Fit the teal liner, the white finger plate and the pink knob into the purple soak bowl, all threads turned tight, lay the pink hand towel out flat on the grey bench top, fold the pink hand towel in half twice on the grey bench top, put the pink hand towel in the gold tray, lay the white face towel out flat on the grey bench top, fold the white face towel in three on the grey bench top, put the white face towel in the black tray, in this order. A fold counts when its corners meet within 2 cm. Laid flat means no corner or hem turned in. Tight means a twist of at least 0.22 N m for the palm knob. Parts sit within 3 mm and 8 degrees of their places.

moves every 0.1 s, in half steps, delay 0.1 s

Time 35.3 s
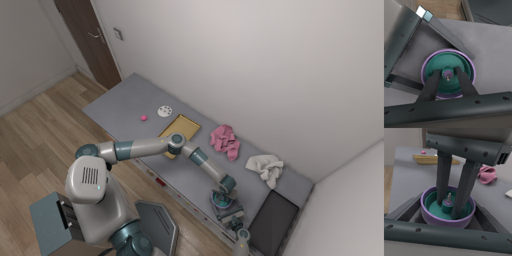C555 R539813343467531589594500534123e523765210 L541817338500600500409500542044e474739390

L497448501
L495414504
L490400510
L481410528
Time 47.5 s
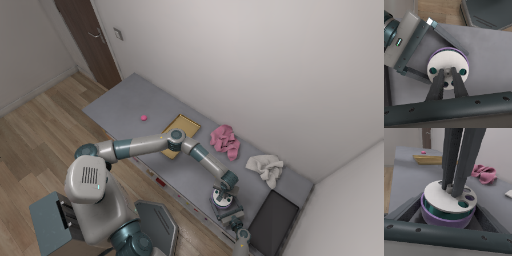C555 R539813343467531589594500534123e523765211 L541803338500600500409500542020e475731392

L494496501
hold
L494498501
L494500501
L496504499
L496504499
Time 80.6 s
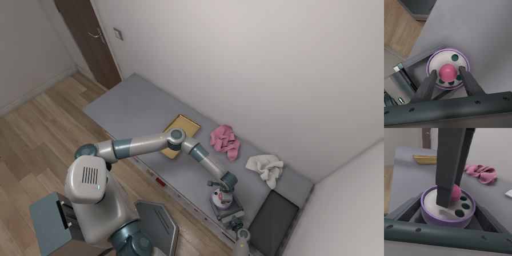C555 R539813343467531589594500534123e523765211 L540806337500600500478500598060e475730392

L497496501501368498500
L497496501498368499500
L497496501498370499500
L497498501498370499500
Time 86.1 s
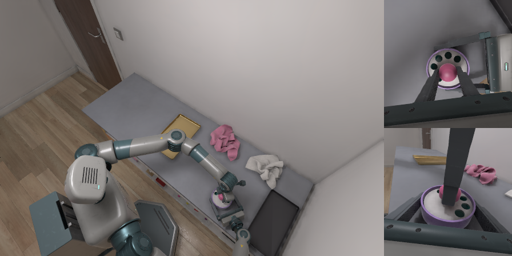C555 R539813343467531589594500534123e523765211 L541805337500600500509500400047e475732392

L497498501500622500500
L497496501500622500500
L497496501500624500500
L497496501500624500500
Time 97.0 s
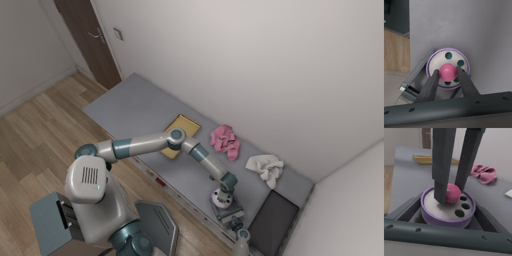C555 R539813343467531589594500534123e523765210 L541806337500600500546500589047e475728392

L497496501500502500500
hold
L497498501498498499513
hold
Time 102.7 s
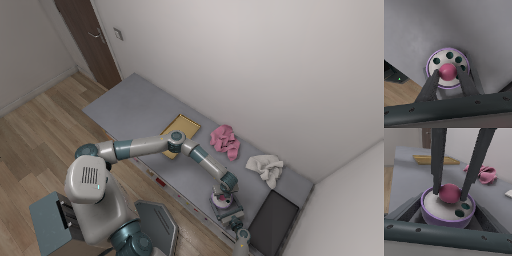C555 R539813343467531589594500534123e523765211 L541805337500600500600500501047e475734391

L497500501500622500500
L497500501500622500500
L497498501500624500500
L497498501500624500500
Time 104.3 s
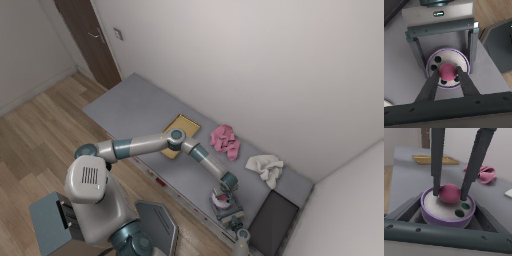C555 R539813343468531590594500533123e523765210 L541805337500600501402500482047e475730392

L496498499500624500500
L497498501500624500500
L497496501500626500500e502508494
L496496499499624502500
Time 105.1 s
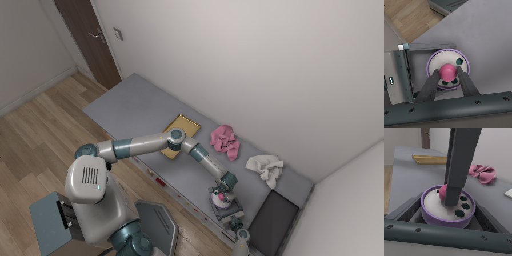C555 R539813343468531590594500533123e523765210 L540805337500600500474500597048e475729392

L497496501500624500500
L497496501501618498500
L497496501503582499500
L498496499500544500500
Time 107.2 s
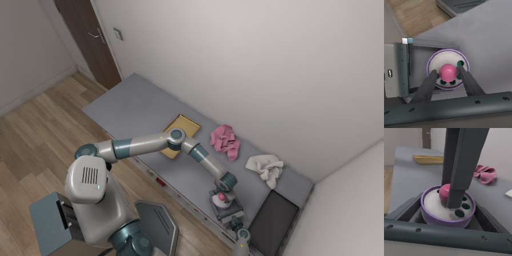C555 R539813343467531589594500534123e523765211 L540805337500600500428500569060e475729392

L496498499500456500500
hold
L497498501
hold
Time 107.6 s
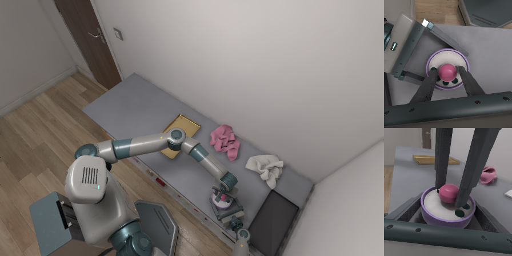C555 R539813343467531589594500534123e523765211 L540806337500600500411500546060e475729392

L497496501500500500493
hold
hold
L497498501500500500493
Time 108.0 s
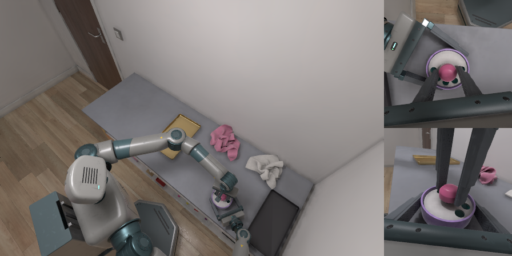C555 R539813343467531589594500534123e523765211 L540805337500600500411500546053e475729392

hold
L497498501500500500493
hold
hold
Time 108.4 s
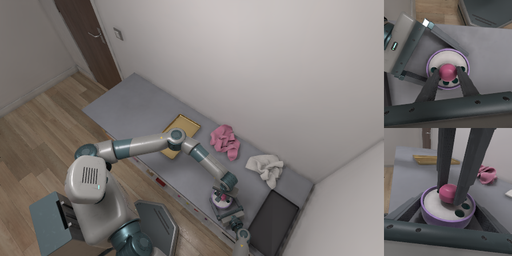C555 R539813343467531589594500534123e523765211 L540805337500600500411500546046e475729392

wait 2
L497498501500510500500
L497498501500520500500
L496498499500528500500
L496498499500532500500
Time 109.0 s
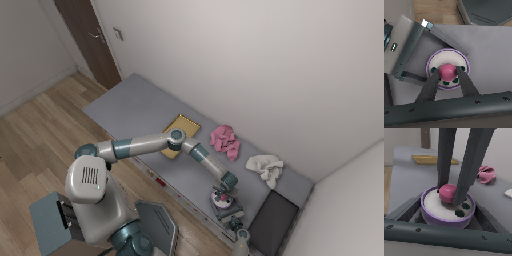C555 R539813343469531590594500533123e523765210 L541806337500600500415500553046e475729391

L496496499500532500500
L494496501500532500500
hold
L496496502500514500504
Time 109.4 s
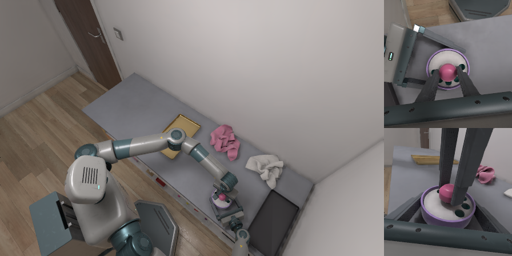C555 R539813343469531590595500533123e523765210 L540805337500600500424500565047e475729392

hold
hold
hold
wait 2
L496498499500502500517
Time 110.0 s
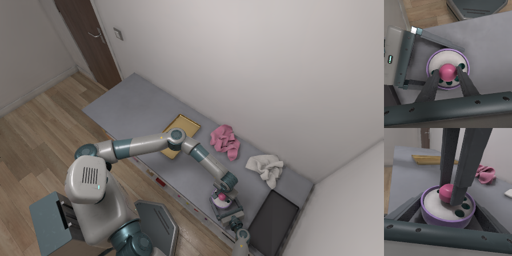C555 R539813343469531590594500533123e523765210 L540805337500600500426500567047e475729392

hold
hold
hold
hold
L497496501
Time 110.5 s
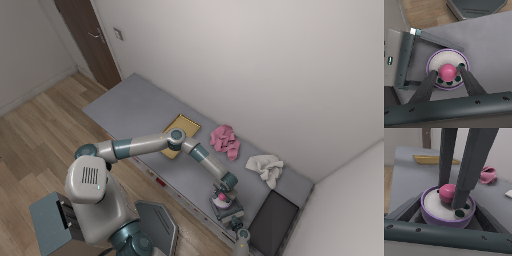C555 R539813343467531589594500534123e523765211 L540805337499600500426499567064e475729391

hold
hold
R497496501500500500515
hold
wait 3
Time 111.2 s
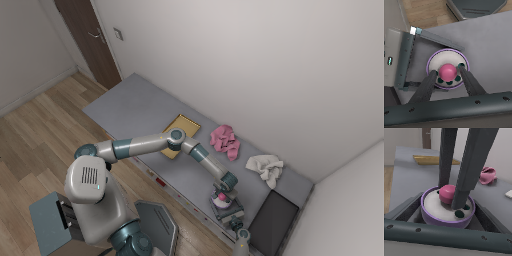C555 R539813343467531589594500534128e523765211 L540805337499600500426499567064e475729391

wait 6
R497498501
hold
hold
L497476501499500497505
R497498501 L496452502
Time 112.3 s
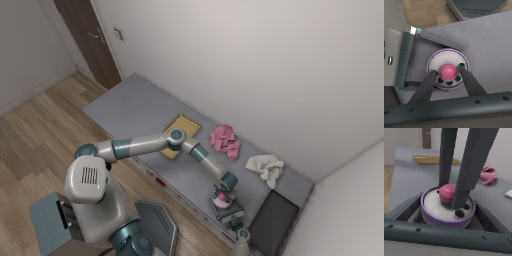C555 R539813343467531589594500534128e523765211 L540805337500600500426500567069e475729392

L497422505
L495408514500502500507
L494416537503502499500
L493438566505504496508
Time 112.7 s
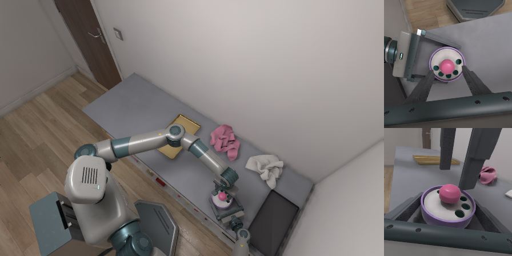C555 R538813343467531589594500534128e523765211 L540791339501600501427500568076e475720395

L492464592506504495500
L491480608507506493507
L488490616507506493500
L487492617507506493507
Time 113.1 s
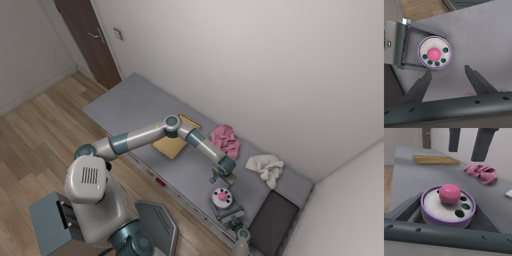C555 R538813343467531589594500534128e523765211 L539786357505600504429500570091e469716408

L490492620507506493500e459502576
L493494622507506493507
L494494625507506493500
L494494625507506493508
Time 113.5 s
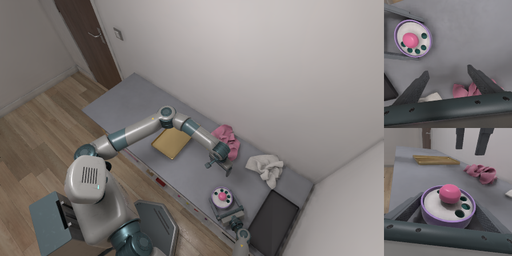C555 R538813343467531589594500534128e523765211 L538785378510599508432501573105e462716422

L494492625507506493500
L492492621507508493507
L493492619508506491500
L494490618508506491505
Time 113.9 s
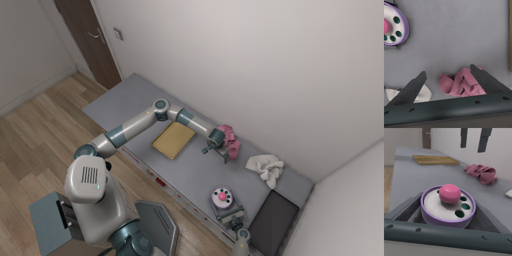C555 R538813343467531589594500534128e523765211 L537784400515598512435500576120e453715433

L495490609507506493500
L493490598506506495503
L493494578505504493500
L492496560503502495500
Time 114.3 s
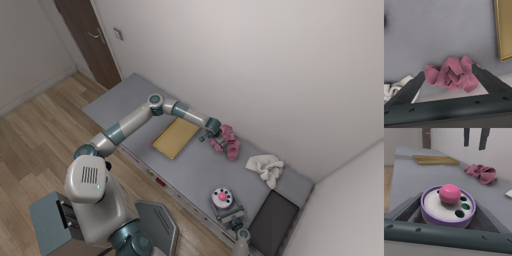C555 R538813343467531589594500534128e523765211 L537783417519597515437500578128e445715441

L494498537
hold
hold
hold
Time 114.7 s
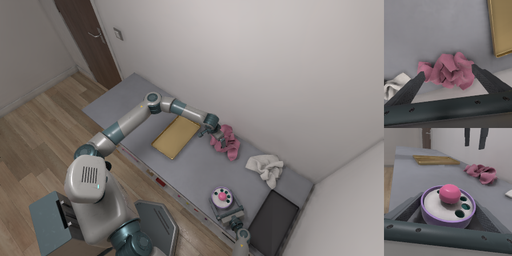C555 R539813343467531589594500534128e523765211 L536783422520597516438500578128e443715442

hold
R497474501
R501448498
R517420490
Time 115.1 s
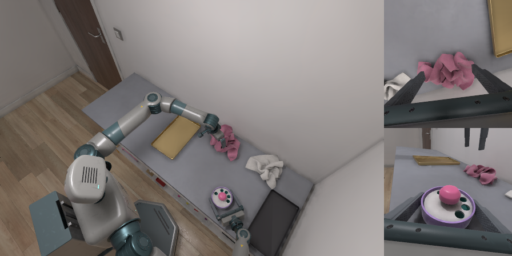C555 R539810343468531589594500534128e524763210 L537783422520597516438500578128e443715442

R531406483
R550400476
R559406475497502501496
R561430479492508502500
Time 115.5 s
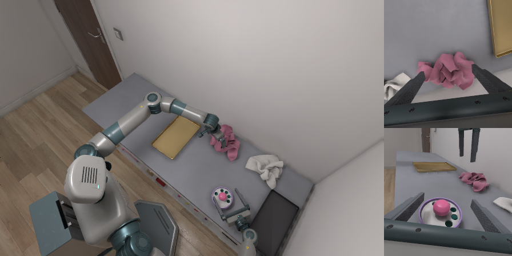C555 R546794339468532589594500534128e525754207 L536783422520597516438500578128e443715442

R555456487481514504491
R547480496472518505500
R543492501468522504495
R539502503467524506500
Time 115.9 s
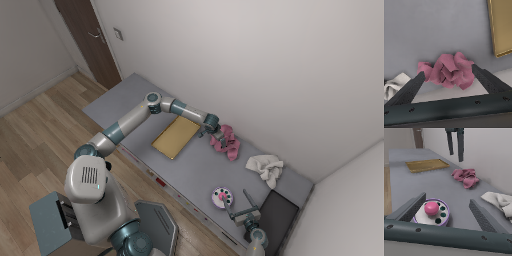C555 R556789337475543587597507524114e528747207 L536783422520597516438500578128e443715442

R540502501465526505495
R540502498465526505500
R541500497465524505496
R539500496465524505500
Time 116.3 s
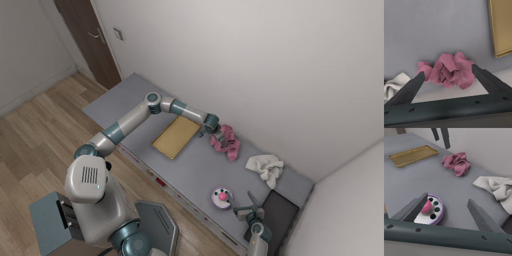C555 R563790337486560579599514507105e532740210 L536783422520597516438500578128e443715442

R541500497464526507495
R538500497464526507500
R539500496465526505495
R539498496465524505500
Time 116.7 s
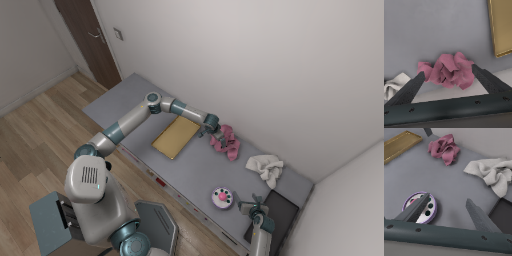C555 R571790337494575566598518489095e536735216 L537783422520597516438500578128e443715442

R541498494463524504495
R538498495462524505500e532470566
R537500492462526505495
R537498492465526505500
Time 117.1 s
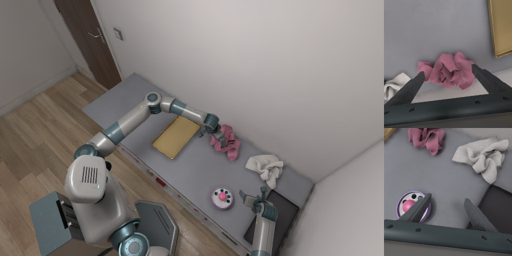C555 R578791336499587548594517471085e541730226 L537783422520597516438500578128e443715442

R537498492465526505495
R537498492465524505500
R535496492464524507496
R535496492463524504500
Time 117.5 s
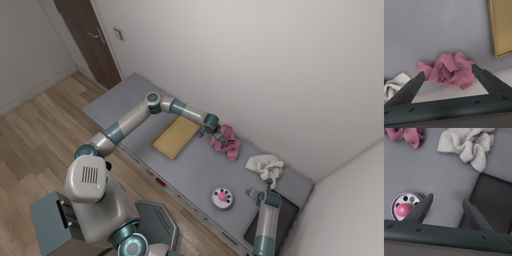C555 R585791334502596529588512454076e545726238 L537783422520597516438500578128e443715442

R533494494463524504496
R532492493466522503500
R527492492471520504500
R522494493476516503500
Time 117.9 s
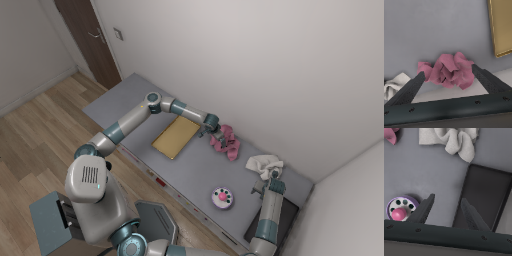C555 R591790333501600509580504441072e548723252 L537783422520597516438500578128e443715442

R515496496482512502500
R508496498490508500500
R503496499496504499503
hold
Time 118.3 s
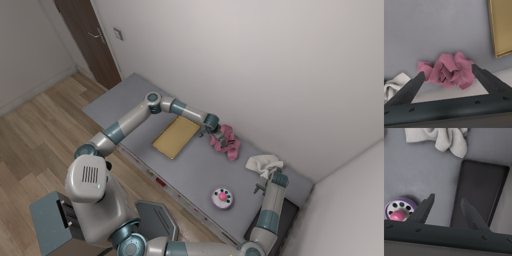C555 R594790332500600501577500436075e548721259 L537783422520597516438500578128e443715442

R496498499498500499495
hold
hold
hold
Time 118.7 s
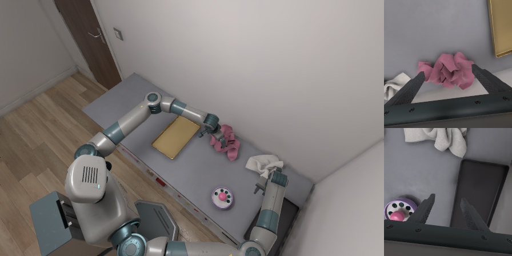C555 R594790332500600500577500436070e548721259 L537783422520597516438500578128e443715442

B500501501
B499508510
B498521526
R493494507 B497534544
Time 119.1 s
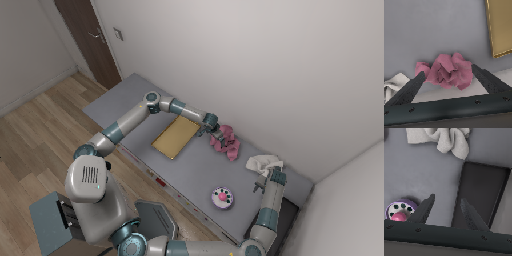C555 R591791340500600501579501438070e547721267 L531783428519597517435499576128e436715447

B496544556
B495548561
B495546558
B496537549
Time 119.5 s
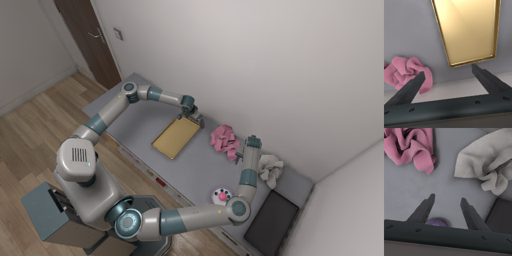C555 R567790390501600500588499453070e538721308 L493784466517597519423501564128e398715467

B498524533
hold
hold
hold
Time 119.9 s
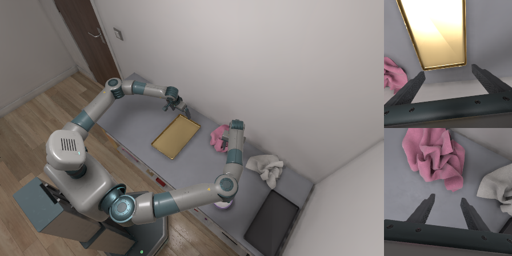C555 R559790403501600500591499458070e534721321 L480783475516597520420501560128e386715471

R498498499502500501500
hold
hold
hold
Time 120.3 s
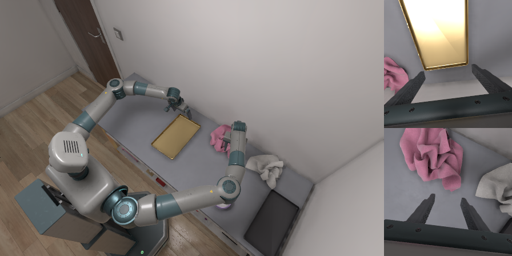C555 R559790403500600500591500458070e534721321 L480783475515597521420500559128e385715471

hold
R499500497500500500503 L498498499
R500508500
R503520499500500500493
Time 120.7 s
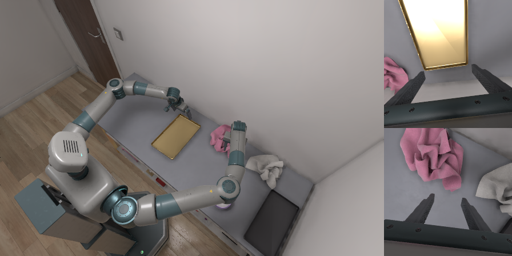C555 R559790403500600501591500458073e534721320 L481783475515597521420500560128e385715471

R507536500
R514548500500500500497
R517556500
R516560499
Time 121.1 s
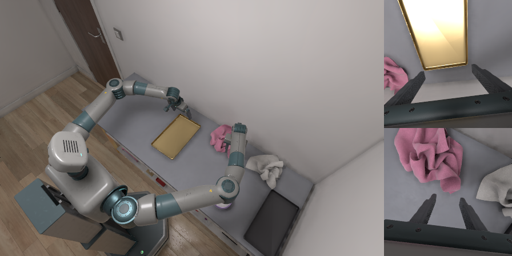C555 R562798403499600500591501458064e534725322 L481783475515597521420500560128e385715471

R512558501
R507556500
R503556499
R499558497500500500503
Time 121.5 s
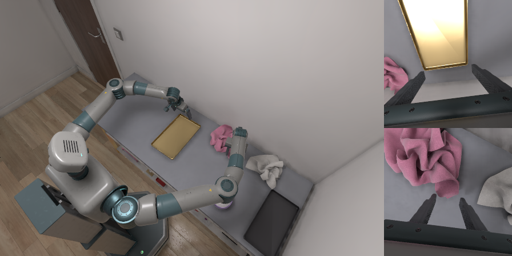C555 R564809403499600500591501458064e533731323 L481783475515597521420500560128e385715471

R498556496
R497550498501500498496
R497538498
R497528498
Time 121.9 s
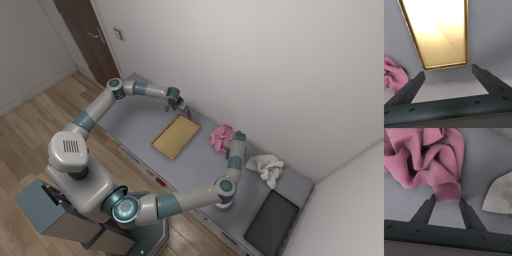C555 R564818403500600500591500458062e532735324 L481783475515597521420500560128e385715471

R497516498
R498508499500500500500
hold
L500500500
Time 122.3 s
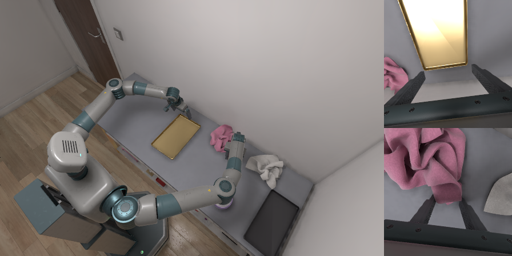C555 R564819403500600500591500458062e532736324 L480783475515597521420500560128e385715471

hold
R497508501500500500490
hold
R500506500501500498490
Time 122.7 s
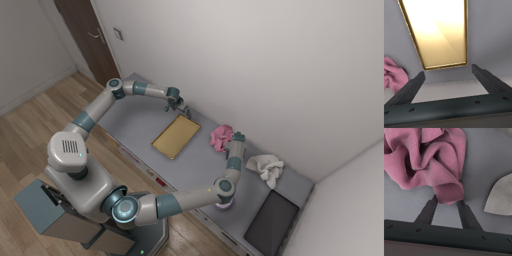C555 R564819403500600500591500457052e532736325 L480783475515597521420500560128e386715471

hold
R498504499500500500490
hold
hold
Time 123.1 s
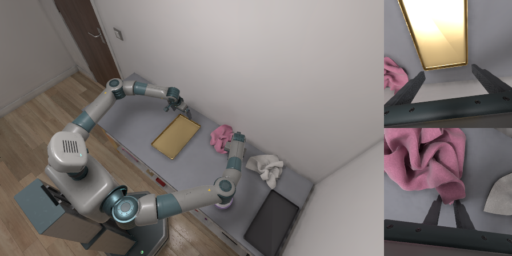C555 R564819403500600500590500457031e532736324 L481783475515597521420500560128e386715471

hold
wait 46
R499504502500500500490
hold
hold
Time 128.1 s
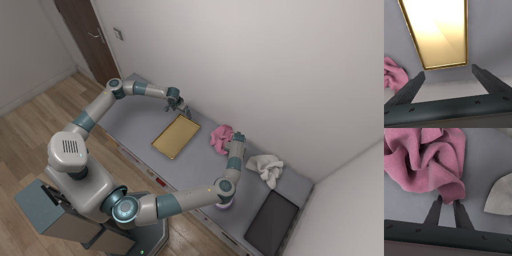C555 R564819403500600500590500457021e532736325 L481783475515597521420500560128e386715471

hold
hold
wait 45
R500504500500500500490
hold
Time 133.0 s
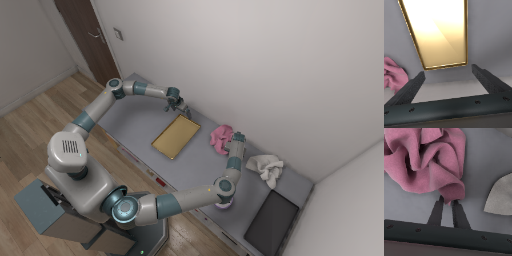C555 R564819403500600500590500457020e532736325 L480783475515597521420500560128e386715471

hold
R497504501500500500497
hold
hold
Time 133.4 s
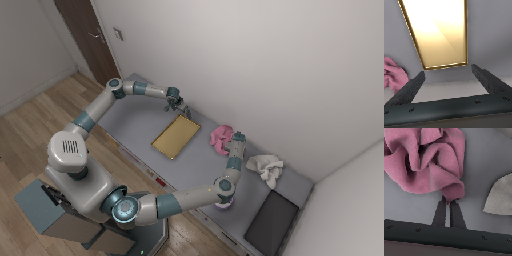C555 R564819403500600500590500457010e532736325 L481783475515597521420500560128e386715471

R497504501500500500495
R497504501500500500495
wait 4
R494484498
R493462500
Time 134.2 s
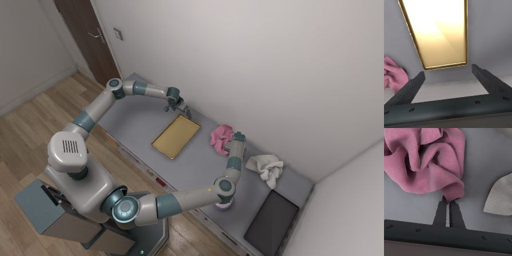C555 R564819403500600500590500457008e532736325 L481783475515597521420500560128e385715471

R489428502
R486402503
R481394504
R477394506
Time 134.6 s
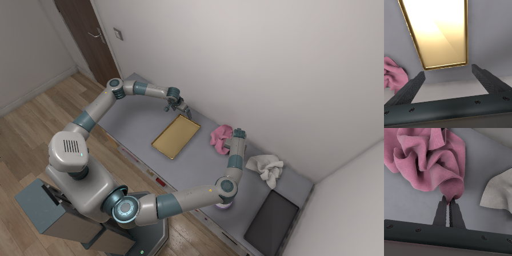C555 R562805403500600500590500457008e533729323 L481783475515597521420500560128e385715471

R467400509
R459402510
R448404512
R442406513e496454512
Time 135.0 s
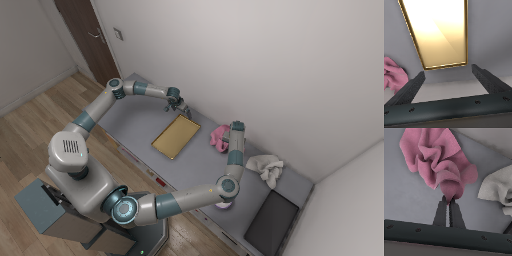C555 R556788405500600500590500457008e534721322 L481783475515597520420500560128e385715471

R438410516
R435412516
R433414517
R429416514
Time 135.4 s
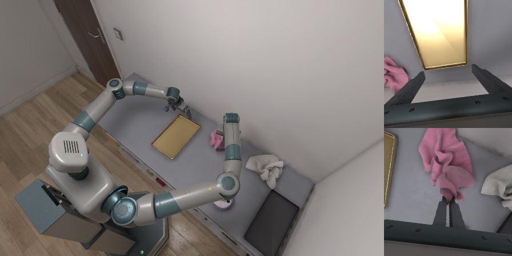C555 R545773408500600500590500457008e533713323 L481783475515597521420500560128e385715471

R430416513
R432416514
R439422514
R447430510
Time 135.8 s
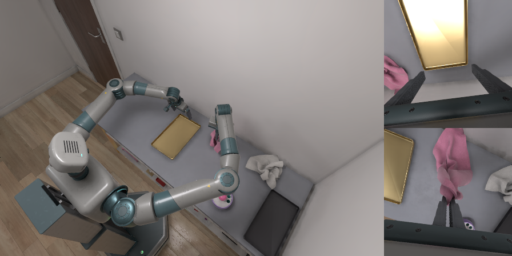C555 R534759410500600500590500457008e532706326 L481783475515597521420500560128e385715471

R458444508
R469456506
R481474504
R490488500
